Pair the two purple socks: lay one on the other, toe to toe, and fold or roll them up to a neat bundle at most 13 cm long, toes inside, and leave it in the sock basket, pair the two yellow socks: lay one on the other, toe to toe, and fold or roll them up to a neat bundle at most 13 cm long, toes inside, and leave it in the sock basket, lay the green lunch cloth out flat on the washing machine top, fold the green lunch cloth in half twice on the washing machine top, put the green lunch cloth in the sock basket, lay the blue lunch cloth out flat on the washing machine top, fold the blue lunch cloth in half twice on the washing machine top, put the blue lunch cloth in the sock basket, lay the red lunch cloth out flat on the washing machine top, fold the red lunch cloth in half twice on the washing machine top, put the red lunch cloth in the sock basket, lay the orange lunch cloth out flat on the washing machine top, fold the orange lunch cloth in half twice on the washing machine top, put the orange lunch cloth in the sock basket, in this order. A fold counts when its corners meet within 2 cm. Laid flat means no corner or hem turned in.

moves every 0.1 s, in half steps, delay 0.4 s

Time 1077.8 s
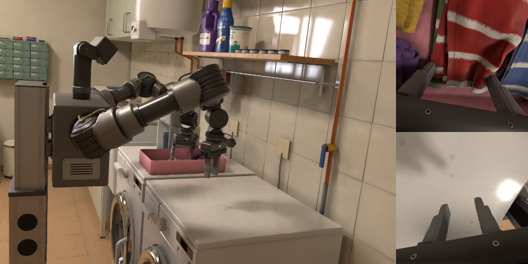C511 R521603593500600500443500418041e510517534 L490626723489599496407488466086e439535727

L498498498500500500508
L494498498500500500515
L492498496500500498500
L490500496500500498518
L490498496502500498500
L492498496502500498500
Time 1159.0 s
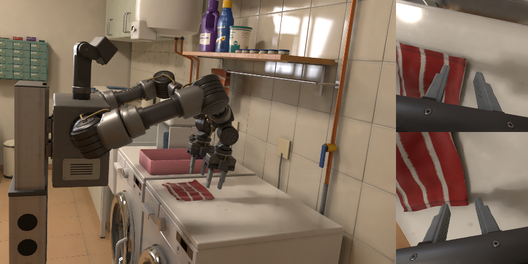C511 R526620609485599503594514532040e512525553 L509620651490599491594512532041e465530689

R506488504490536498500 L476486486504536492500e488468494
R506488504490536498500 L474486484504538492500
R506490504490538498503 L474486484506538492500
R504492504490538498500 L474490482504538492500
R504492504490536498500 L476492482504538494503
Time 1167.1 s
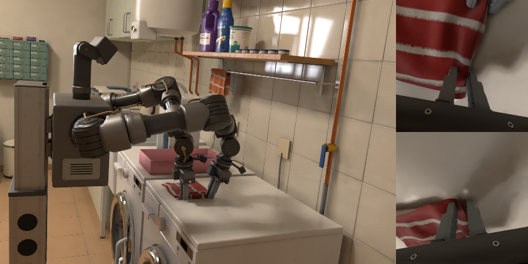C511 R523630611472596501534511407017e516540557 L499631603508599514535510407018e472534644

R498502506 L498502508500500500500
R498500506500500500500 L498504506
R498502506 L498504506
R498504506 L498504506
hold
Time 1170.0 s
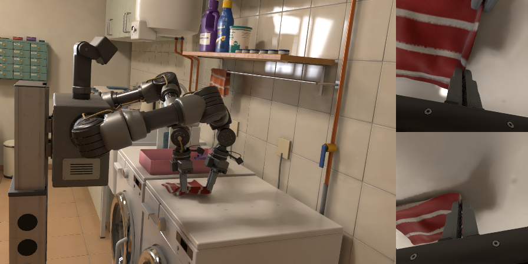C511 R521624615478597492534500406004e512535566 L497624607513599505535500406003e471530656

R492482524 L490480524
R490486524502500496500 L492484522502500496500
R490488524 L492486524
R490490524502500496500 L490490526502500496500
R490490526 L488490528
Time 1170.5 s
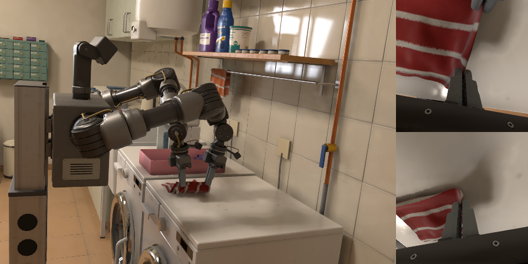C511 R520620619480598493535500406004e510533568 L496620611516599506535500406003e470526660

R490492528500500496500 L488492526500500498500
R490496528 L490494526500500498500
R490500532502500498500 L490500530502500498500
R488504534502500498500 L486504534502500498500
R486506534 L486506536
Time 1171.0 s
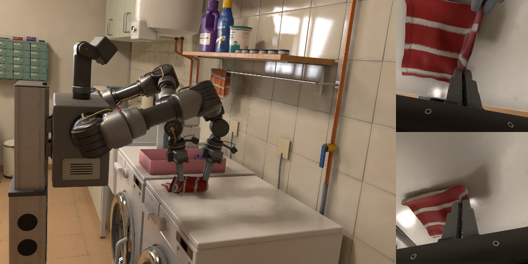C511 R517617626483598494534500406004e507531574 L493617618519598507535500406003e467522667

R486508536500500498500 L486508534500500498500
R490508530502500498500 L488508530
R494506520 L492506520
R496504508 L496502510
hold
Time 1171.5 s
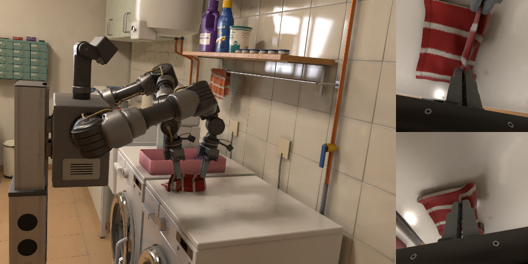C511 R514617634485599494534500406004e503532581 L490618626520598508535500406003e466522674

R500500500
hold
hold
R498500504498500498500 L498502504500500498500
R496504510 L494504508498500498500
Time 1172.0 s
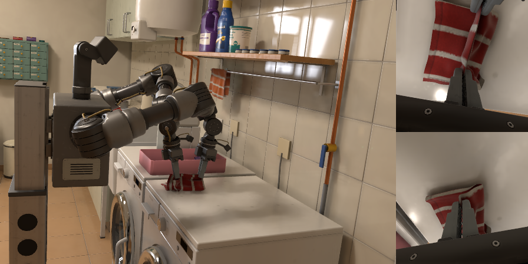C511 R513619637485599495534501406004e503533583 L489618629521598508535500406003e466522677

R490508518498500496500 L490508514e496500518
R488510524498500496500 L488510520496500498500e494502524
R488512526496500496500 L488512522496500498500
R490512522 L488512520
R492514518498500496500 L490512516496500500500
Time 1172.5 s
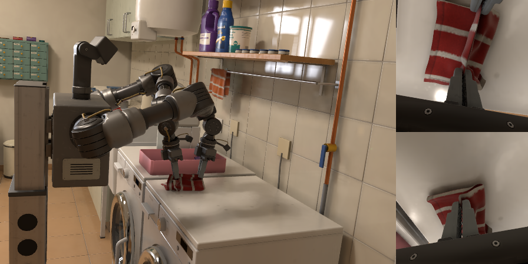C511 R512619639486599494534499406004e501534586 L488619631521597507535499406003e465522679

R494514514498500496500 L494512512
R496514512 L496514510498500498500
R496516510498500498500 L494516510498500496500
R496516508498500498500 L494514510
R496514510498500496500 L496512510498500498500
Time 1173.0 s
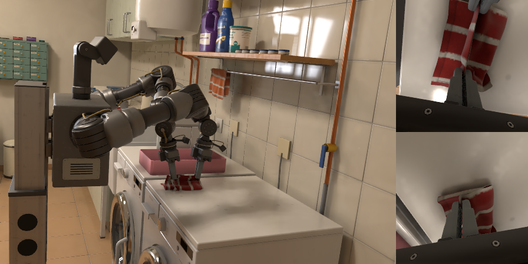C511 R510622644489599491534496406004e497537593 L486623635522597504535496406003e465525685

R496510510 L496510508498500498500
R496506508498500498510 L496508508498500498510
R498502506500500500505 L496502506500500500506
R498500506502500500512 L496500506502500500513
R498498506504500502500 L498498506504500502500
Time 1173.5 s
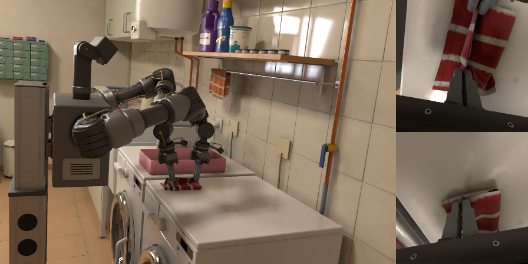C511 R509626647491599490534494406004e495539596 L485626638525597502535493406003e465528688

R496498506504500502516 L498498506506500502515
R496496508506500502500 L498496506506500502500
R496496508506500502509 L496496506506500502509
R498496506508500502500 L498496506506500502500
R498496506508500504508 L498496506508500502509
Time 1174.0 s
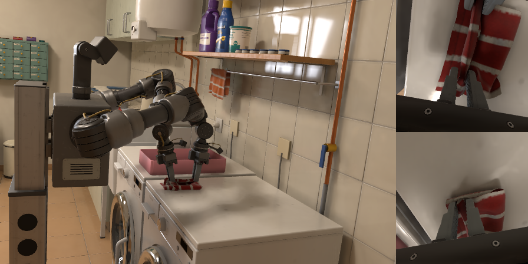C511 R508626648490599491534495406024e494540597 L484626640524597504535496406024e465527688

R498496506510500504500 L498496506510500504500
R498496506510500504509 L498496506510500504509
R498496504508500502500 L498498506508500504500
R498496502506500502500 L498498504506500502500
R498498502
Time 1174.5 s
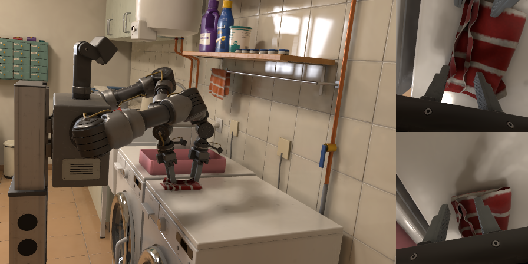C511 R507625650488599498534502406041e497540593 L484625641522597511535502406042e465525685

hold
hold
R498500500500500500497 L496500496498500502496
L492500490494500504493
R494500502 L488502484492500506500
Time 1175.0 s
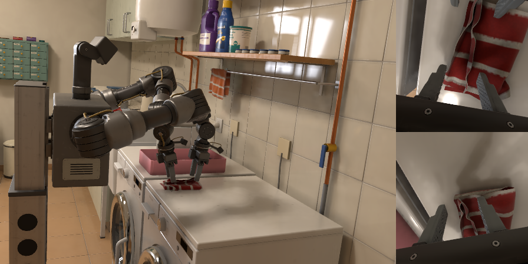C511 R507625651486599503534507406050e500540590 L483625642520597515534507406051e465525682

R492500502502500500495 L484502480490500506497
R490500502 L486502480488500506500
R492498502 L488502484490500506497
R494500504502500502500 L492506490494500502500
R496500504502500502493 L496508494496500500497
R498500502 L498510496496500500500
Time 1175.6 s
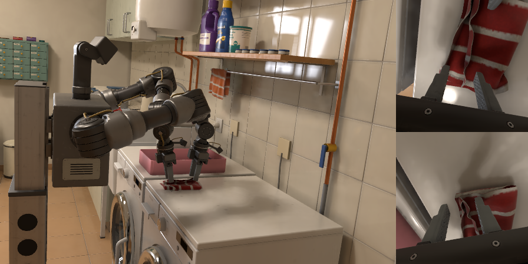C511 R506625651486599503534508406042e500540590 L481625639517598509534503406041e465526685

R498500504500500500496 L498510498496500500500
R498502504 L498508500496500498500
R498504504500500500495 L500506500496500498491
R498504504
R498504504500500500496 L500502498496500498494e496496504
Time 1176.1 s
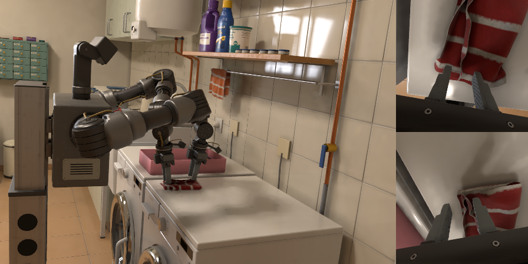C511 R505625652486599504534509406035e500540590 L479627637515599504534499406035e466528686

R498504504 Le498500508
R496504504 L500500500496498498490
R498504504 L500500502494500498490
R498506502500500500496 L500500502494500498500
R500506502 L500500500496500498500
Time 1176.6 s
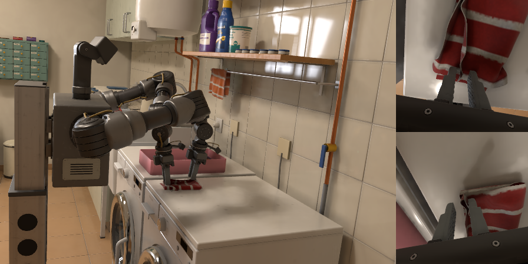C511 R504626653485599504534509406022e500541591 L479628636516599501534495406020e465529689

R498506502 L500500498496500498500
R500506502 L498500498494500498500
R498506502500500500496 L498500500494500498491
R498504504 L500500500496500498500
R498504502 L502500500496500498500
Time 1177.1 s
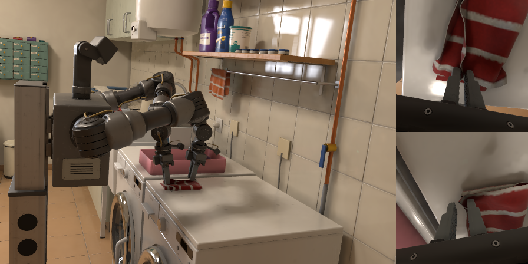C511 R504627654486599504534509406018e499542592 L479628637518598497534491407009e464531692

hold
hold
R500502500
hold
hold
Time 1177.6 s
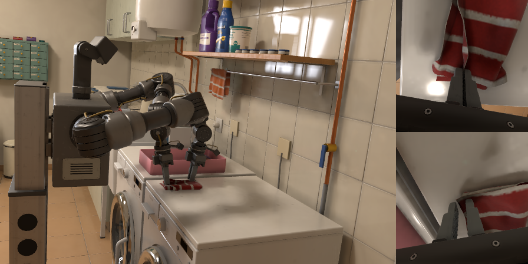C511 R503628655485599504534509406014e499543593 L479628637520598493534486407002e463532696

hold
L498498500
L498498502498500500500
L496496506
L494494508496500500500
L494494508496500498500
L494496508496500498500
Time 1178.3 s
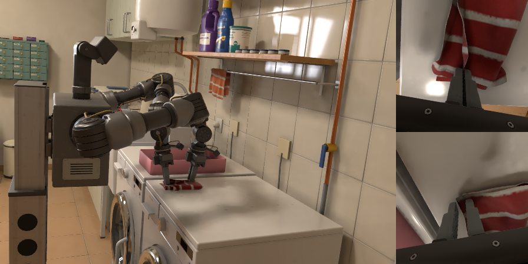C511 R503629655485599504534509406014e499543593 L479628637520598492534486407002e463532696

L494498510496500498500
L494500510496500498500
L494500510494500498500
L494500512494500498500
L492500512494500498500e484502526
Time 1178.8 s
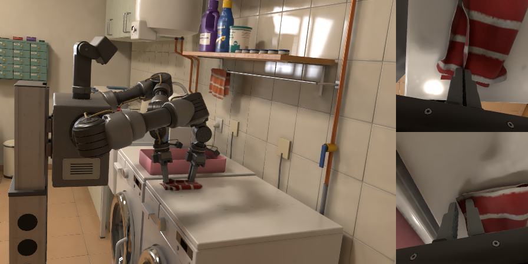C511 R503629655485599504534509406014e499543593 L478627639521597489534483408002e461532701

L494502510494500498500
L496500506
L496500504496500500500
L498500502
hold
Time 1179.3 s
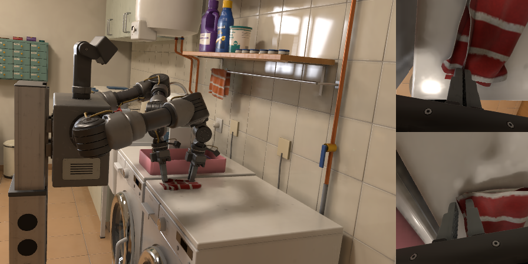C511 R503629655485599504534509406014e499543593 L476627642522596485534478408002e457534707

hold
hold
R500498500 L498500502502500500510
R500496500 L498500504502500500511
R500494500 L498500506502500500500
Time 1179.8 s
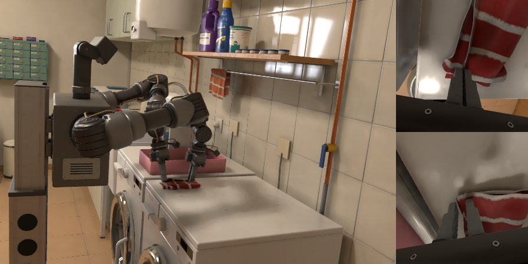C511 R503629655485599504534509406014e499543593 L476627642523596483534476409002e456534709

R500492500 L496500508504500502507
R500488500 L496498510506500502500
R500486500 L496498510506500502506
R500486500 L498498508506500502500
R500486500500500500504 L498498506506500502503
R502486496 L500494504508500502500
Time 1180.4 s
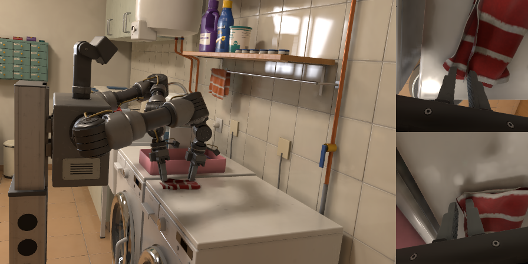C511 R503627655485599504534509406014e499542593 L475628644522596485534478408020e456533709

R508486488498500498503 L500490502510500504504
R516482478498502498500 L500482500512500504500
R522480470496502498500e506476480 L502476502512500504503
R528478462496504500500 L504474502510500504500
R532480456494504500504 L504476500
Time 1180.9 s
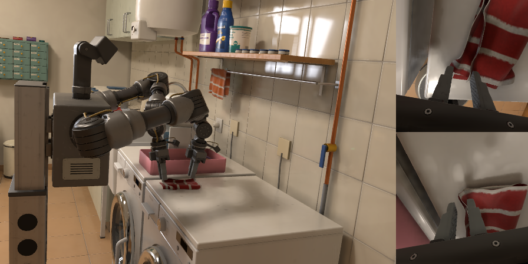C511 R504624655486599504534509406018e499540592 L475627646521597490534483407029e457531707

R536478452494504498500 L506480500504496502500
R536478448494504498503 L510484498502492504503
R536478446494506498500 L514486496500488504500
R534480446494506498500 L516486494498482506500
R528482450494506498500 L520486496498476508500
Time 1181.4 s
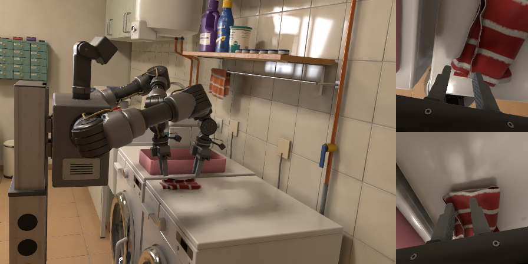C511 R510619645487599501532505405025e501534585 L475621646517599498535492407036e457524700

R524482452494506498503e506474468 L522486496496470510500
R520484456496508498500e506474466 L524486494496466510500
R514486456498512498500 L524488492498464510504
R512486458498516498500 L526490492498462508500
R512486456498518498503 L526490494498462508505e506498484
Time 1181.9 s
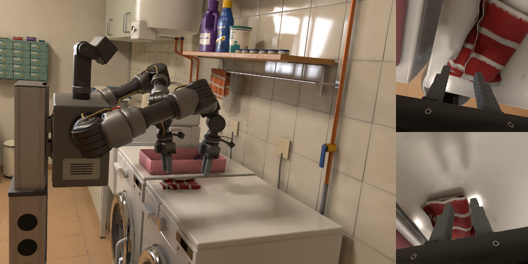C511 R518614633488599497528500404028e504530578 L479618645513599500547494412039e457522699

R512488458496522498500e508484462 L526492494498462508500e506498486
R510488458498524498500 L526492496498462508500e508500486
R510488458498526498500 L524494496498466506500
R510490458498528498503e508488458 L522498498500468504500
R508490460498530498500e506486460 L520500500500470502500
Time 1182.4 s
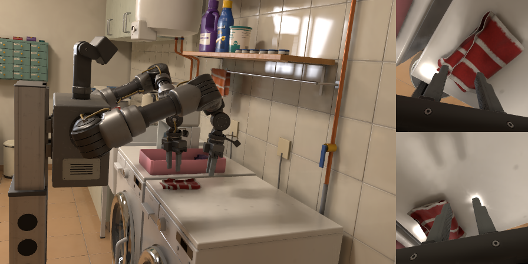C511 R522610621490599496515497401034e507525566 L486615643504600500574497433044e459522694

R506490462498530496500e506488458 L520500502500470500500
R504490464498530496500e504488460 L522502502500470500500
R504492466498530496503e498482464 L522504502502468500500
R504492468500528498500e498484466 L522504502500468500500
R504492472500526498500 L522504502500468498500
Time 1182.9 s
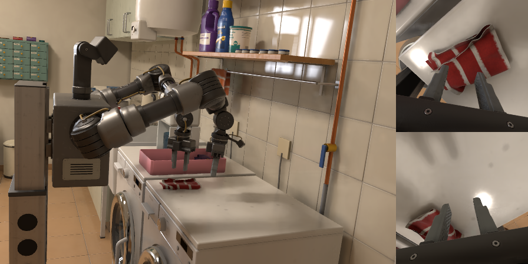C511 R525608611491600497490496401037e510521555 L492614643500600500591500458044e461523692

R502494474500524496500 L522504502500468500500
R500494476500524496500 L522504502500466500500
R498494474500526496500 L520506502500468500500
R498494474500526496500 L520506502500468498500
R496494476500526496500 L518506502500472500500
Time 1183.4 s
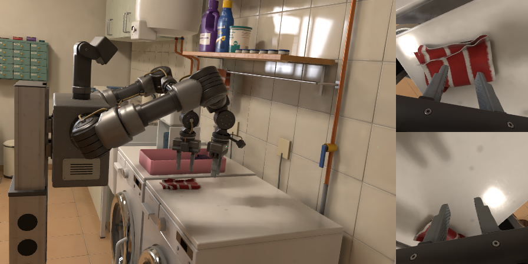C511 R526606603493600498468496405040e510519548 L497615643500600500598500482044e462525691

R498494478500526496500 L518506504500472500500e504496488
R498496480500526496500 L516506504502476500500e500486484
R496496480500522498500 L514504502500478500500e500488486
R496496482502520498500e496494480 L510504500500482500500e502502494
R496496486502516498500e494488484 L510502502500484498500
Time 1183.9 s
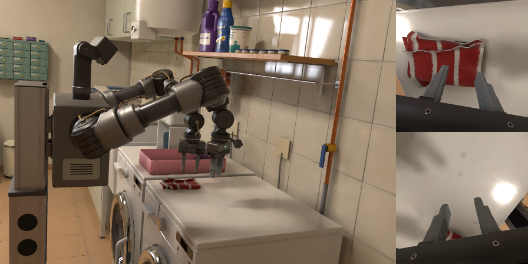C511 R525604597497600499445498416040e510519539 L502616644500600499599500512044e465528689

R498498490500512498500e492486492 L506502502500490500500
R498498494500508498500e494488498 L504500500500494500500
Re496492500 L502502500
hold
hold
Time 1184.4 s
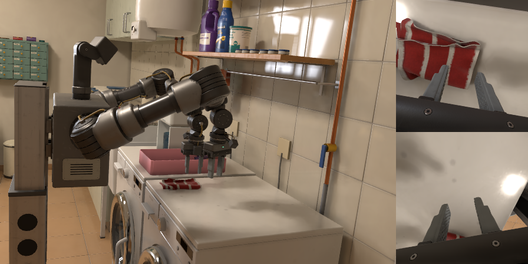C511 R524603592500600500431500427040e509517534 L506617644500600500596500529044e465527687

hold
hold
hold
L504502500500500500497
L508508502500500502495
L514516504498500504500
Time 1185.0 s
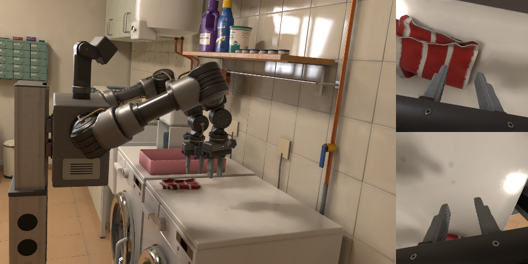C511 R524603592500600500430500429040e509516534 L506618644500600500595500531044e465528687

L516522504498500506495
L520524506498500506500
L520526506498500506497
L516524504498498506500
L510524502498500506500
L504522500498500504500
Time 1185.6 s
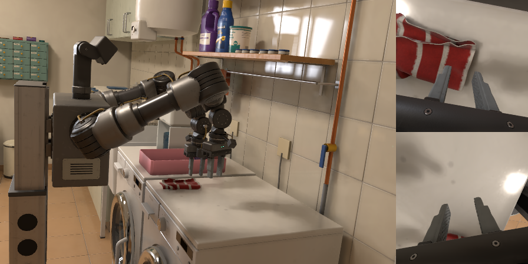C511 R524603592500600500430501429040e509516534 L509621645497600499595503531035e468531684

L502518500
L500516500500500502500
L498516500
L498514500500500502500
L500508500500500502494
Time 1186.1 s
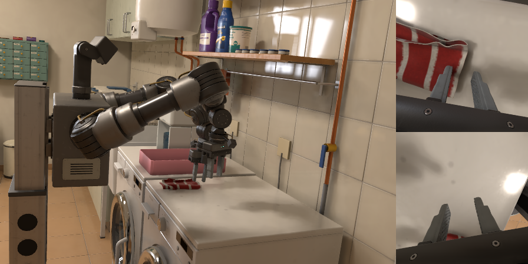C511 R524603592500600500430501429040e509516534 L512627646492600497595509531032e470536682

L498504500
L496502500498500502489
L496500500
L494500498498500502495
L492500498500500502500
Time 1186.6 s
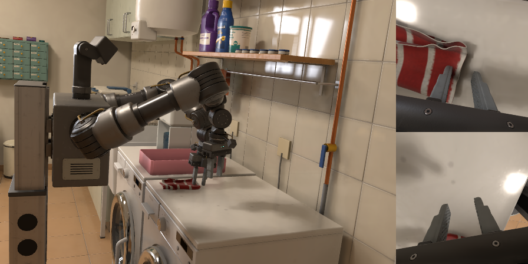C511 R524603592500600500430501429040e509516534 L512630646490599497595511531032e471538681

L492500498500500502492
L492498496500500500493
L492498496502500496495
L494498498502500494500
L496498498502500494500
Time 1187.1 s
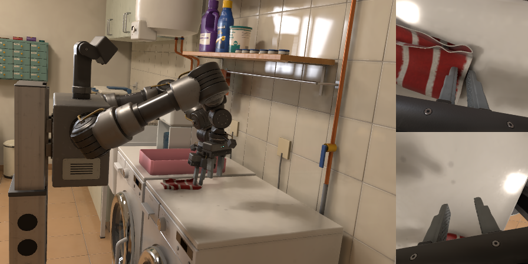C511 R524603592500600500430500429040e509516534 L510630646488599496594512531010e471539682

hold
L498500500500500498500
hold
hold
hold
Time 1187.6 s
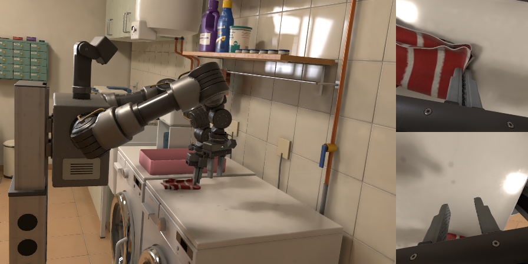C511 R524603592500600500430500429040e509516534 L509630645492600497595509531003e470538684

L498494500
L496488498502500498500
L494480498502500496500
L492474498502500494500
L492468498502500494500
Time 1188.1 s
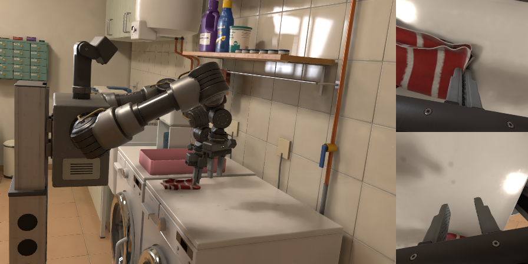C511 R524603592500600500430501429040e509516534 L509630645492600497595508531003e470538684

L492466496502500494500
L492468496502500496500
L492470496502500496500e488472502
L494476498
L496484500500500498500
